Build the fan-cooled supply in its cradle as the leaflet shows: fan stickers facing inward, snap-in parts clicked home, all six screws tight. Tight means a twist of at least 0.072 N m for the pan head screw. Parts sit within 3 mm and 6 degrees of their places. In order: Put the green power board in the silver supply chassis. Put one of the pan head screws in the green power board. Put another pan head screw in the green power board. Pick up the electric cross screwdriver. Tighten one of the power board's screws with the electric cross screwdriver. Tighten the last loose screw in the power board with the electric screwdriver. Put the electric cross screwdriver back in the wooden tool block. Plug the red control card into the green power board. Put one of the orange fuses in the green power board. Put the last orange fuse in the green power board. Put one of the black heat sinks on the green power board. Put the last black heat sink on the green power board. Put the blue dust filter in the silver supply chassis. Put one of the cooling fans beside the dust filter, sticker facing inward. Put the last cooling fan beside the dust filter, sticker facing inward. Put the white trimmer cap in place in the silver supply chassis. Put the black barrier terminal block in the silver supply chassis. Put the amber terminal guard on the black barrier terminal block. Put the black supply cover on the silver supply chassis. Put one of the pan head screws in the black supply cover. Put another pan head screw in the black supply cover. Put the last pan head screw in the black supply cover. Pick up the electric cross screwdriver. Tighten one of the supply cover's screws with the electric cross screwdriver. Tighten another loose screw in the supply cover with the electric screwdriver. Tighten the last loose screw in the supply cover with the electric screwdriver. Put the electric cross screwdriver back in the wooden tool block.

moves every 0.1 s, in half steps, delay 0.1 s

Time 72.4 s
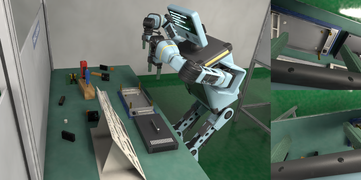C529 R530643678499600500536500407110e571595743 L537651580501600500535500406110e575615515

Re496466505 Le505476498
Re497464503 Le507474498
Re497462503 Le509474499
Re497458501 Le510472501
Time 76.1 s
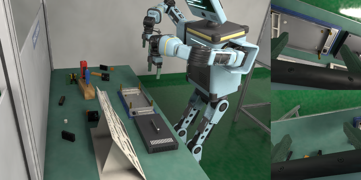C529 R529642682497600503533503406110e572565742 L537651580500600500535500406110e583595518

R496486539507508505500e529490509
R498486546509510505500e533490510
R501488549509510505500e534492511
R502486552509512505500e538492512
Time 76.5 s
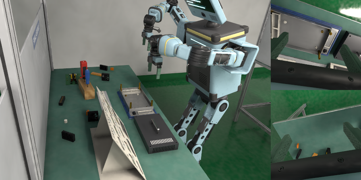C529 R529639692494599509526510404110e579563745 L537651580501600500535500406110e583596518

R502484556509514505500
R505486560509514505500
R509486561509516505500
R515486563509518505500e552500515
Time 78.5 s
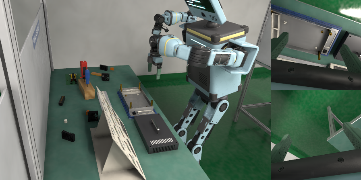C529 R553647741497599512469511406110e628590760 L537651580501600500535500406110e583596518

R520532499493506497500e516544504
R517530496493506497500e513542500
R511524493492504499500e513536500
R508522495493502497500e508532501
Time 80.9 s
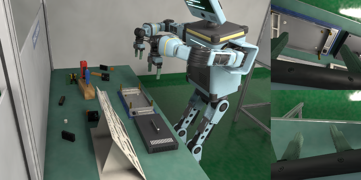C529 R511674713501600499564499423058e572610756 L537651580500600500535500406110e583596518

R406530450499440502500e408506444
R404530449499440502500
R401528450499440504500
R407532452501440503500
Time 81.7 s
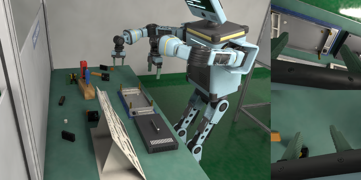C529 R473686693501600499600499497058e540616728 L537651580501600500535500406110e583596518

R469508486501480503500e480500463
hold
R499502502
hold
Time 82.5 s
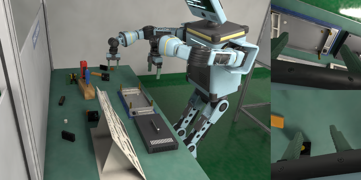C529 R463687688500600500599500515058e531617718 L536651579500600500536500407110e581596518

B538484511
B546480514
B553477516
B557476517
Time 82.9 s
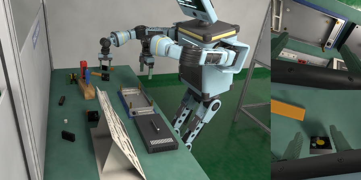C529 R442688682500600500598500518058e506617714 L518651576500600500539500408110e564596517

B559475518
B559475518
B557476517
B552478515
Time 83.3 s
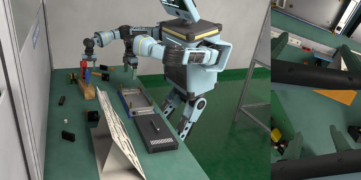C529 R415688674500600500597500523058e482617710 L496651572501600500543500410110e548596515

B544481513
B535485511
B524489508
B513494504
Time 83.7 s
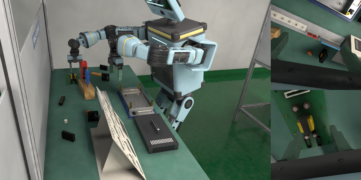C529 R389689665501600500596499527058e454617703 L475651567501600500547500412110e529596512

hold
hold
hold
hold
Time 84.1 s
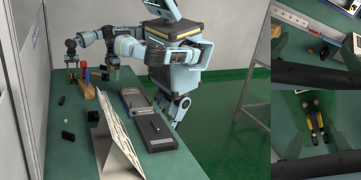C529 R388688664500600500596500527058e453617703 L474651566501600500548500412110e528596512

hold
hold
hold
hold
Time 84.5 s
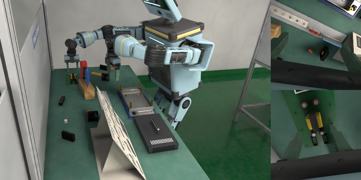C529 R388688664500600500596500527058e453617703 L474651566501600500548500412110e528596512

R497516505
R494536511
R496550512
R496550507
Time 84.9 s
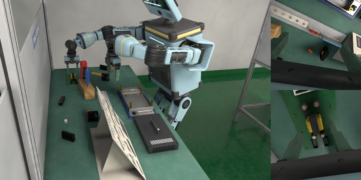C529 R387692666500600500596500528058e453619702 L474651566501600500548500412110e528596512

R498544504
R500534500
R500520500
hold
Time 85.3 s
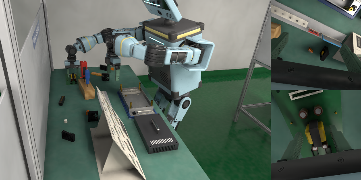C529 R387702666501600500596500528058e453624700 L474651566501600500548500412110e528596512

hold
hold
R500500500500500500460
R500500500500500500460
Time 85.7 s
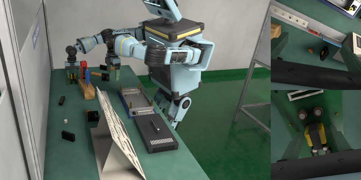C529 R387702666500600500596500528050e453624700 L474651566501600500548500412110e528596512

R500500500500500500460
R500500500500500500464
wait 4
R500492500
R500480500
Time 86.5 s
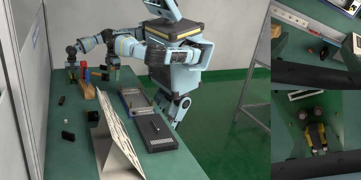C529 R387702666500600500596500528036e453624700 L474651566501600500548500412110e528596512

R500456500
R501432498
R504410497e502456522
R505398496e502450522
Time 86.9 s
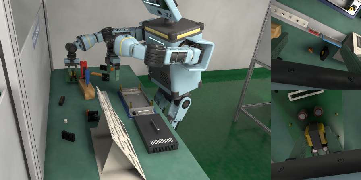C529 R387692666500600500596500528036e453618704 L474651566501600500548500412110e528596512

R508394493e503454520
R514396491e504458518
R516396488e506458514
R521398486e505460512
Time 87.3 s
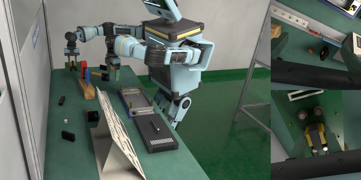C529 R388672665500600500596500527036e454610707 L474651566501600500548500412110e528596512

R527400478e504464509
R535406473e505466507
R546414466
R557426458
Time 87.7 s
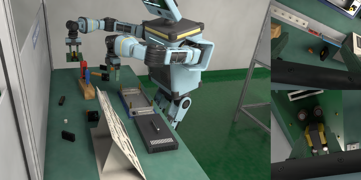C529 R394651661500600500596500527036e455603709 L474651566501600500548500412110e528596512

R570450449
R579466442
R582482440501498498500
R585490439e498490495
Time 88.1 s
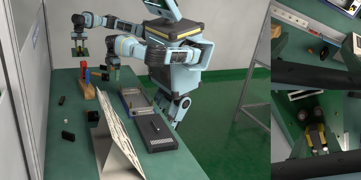C529 R411639649499600500596501527036e456599711 L474651566501600500548500412110e528596512

R585494439e497488489
R582494440e493492483
R569494448e493494483
R552498462e493496483
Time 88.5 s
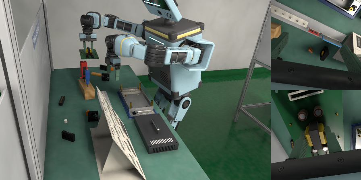C529 R428638637499600500596500528036e455597708 L474651566501600500548500412110e528596512

R527498478e497496489
hold
hold
R500498500
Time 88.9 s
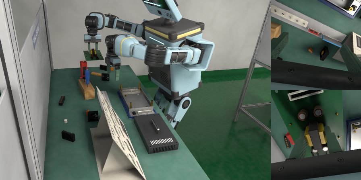C529 R433638633500600500596500528036e454596706 L474651566501600500548500412110e528595512

hold
B497504500
B492511500
B487518500
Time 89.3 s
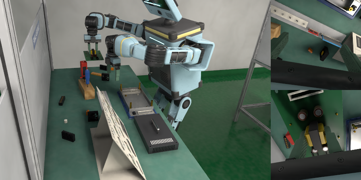C529 R434638632500600500596500528036e457596705 L475651566501600500548500412110e530596511

B483524500
B480529500
B478532500
B477533500
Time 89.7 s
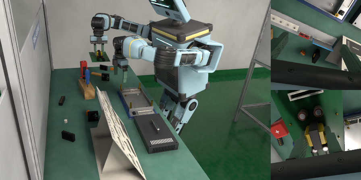C529 R448638626500600500596500528036e469596699 L489651559501600500548500412110e543596504

B478532500
B479529499
B482525499
B487519500
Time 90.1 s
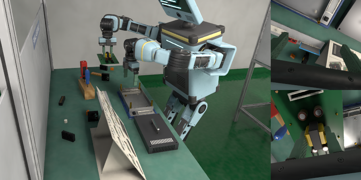C529 R463638619500600500596500528036e484596692 L503651552500600500547500412110e557596497

B492512500
hold
hold
hold
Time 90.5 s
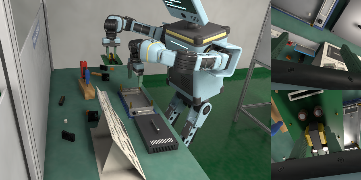C529 R466638617500600500596500528036e487596690 L506651550501600500547500412110e560596495

hold
hold
hold
hold
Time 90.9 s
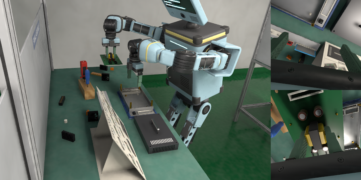C529 R465638617500600500596500528036e487596690 L506651550501600500547500412110e560596496

hold
R518512487 L520502484500494500500
R540528472 L544506464500488500500
R558542459 L563510445500484500500
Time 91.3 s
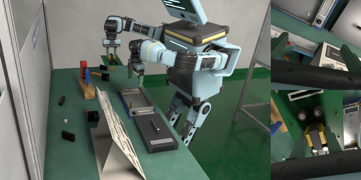C529 R468640615500600500596500528036e487597690 L509651548501600500550500413110e561596494

R567548452 L575510436500480500500
R572552450 L579510433500478500500e582502435
R573552448 L581512434500478500500e587502440
R573554448e485514447 L581512434500480500500e592504447
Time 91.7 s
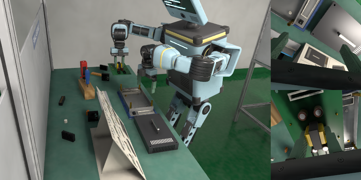C529 R484653603499600500596501528036e483601681 L527654533500600500564500423110e581597478

R573556448501500498500e486516441 L581512432501480498500
R570554449e488520437 L580510431500478500500
R569560451e489528435 L581514432498478499500
R565564455e494534435 L581512432498478499500
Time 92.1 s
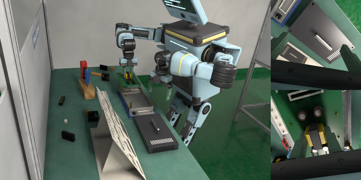C529 R497664594500600500596500528036e481604671 L542656520500600500574501433110e597598470

R558568459e499538438 L579510433501478498500
R550578466e502544445 L579512433501478498500
R540582472e505548453 L580512434498478499500
R526572482e505544469 L580512434498480499500
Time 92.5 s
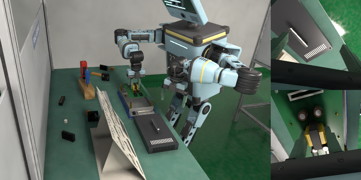C529 R510683584500600500596500528036e481616655 L561659504500600500585500448110e629603466

R513556493e504532484 L581510434500480500500
R503530499 L581512434500478500500
L580512434498478499500
L579510433498478499500
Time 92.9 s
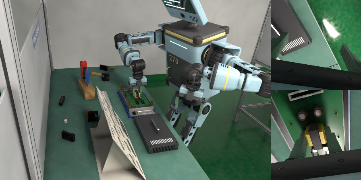C529 R512691583500600500596500528036e481620653 L579662489499600500592501462110e654608471

L575510436501480498500
L565508446501484498500
L548506460498486499500
L526504477
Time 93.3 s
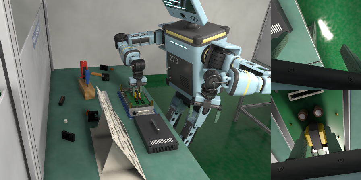C529 R512691583500600500596500528036e481620653 L593663478500600500597500474110e670610479

hold
L500500500
hold
R501500498
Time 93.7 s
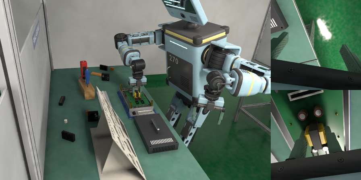C529 R512691583500600500596500528036e481620653 L593664477500600500597500475110e671610480

R498510499
R494518499
R494514499
L500500500
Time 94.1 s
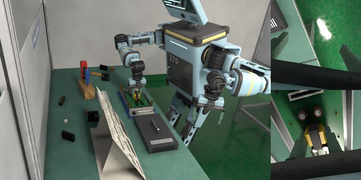C529 R511694583500600500596500528036e482622653 L593664477500600500597500475110e671610480

hold
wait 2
R502500501500498500500
R502504501
R500506500
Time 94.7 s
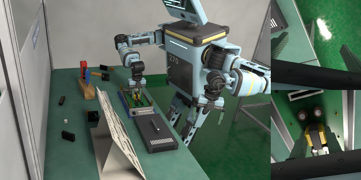C529 R511695583500600500596500529036e482622653 L593664477500600500597500475110e671610480

R500508500
R501508498
R500510500
R500508500
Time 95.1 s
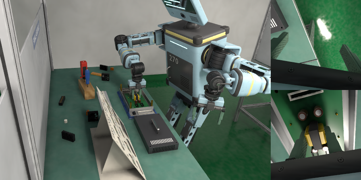C529 R511697583500600500596500529036e482624653 L593664477500600500597500475110e671610480

R500506500
hold
hold
R500504500501500498515
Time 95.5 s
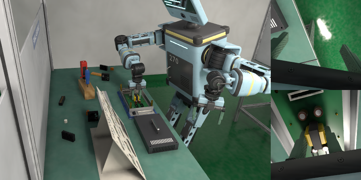C529 R511697583499600499596501529036e482624653 L594664477500600500597500475110e671610480

R500500500501500498510
hold
hold
hold
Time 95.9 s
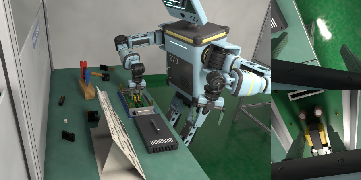C529 R511697583500600500596500529046e482624653 L594664477500600500597500475110e671610480

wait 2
R500470500
R497440501
R477436497
R455456492
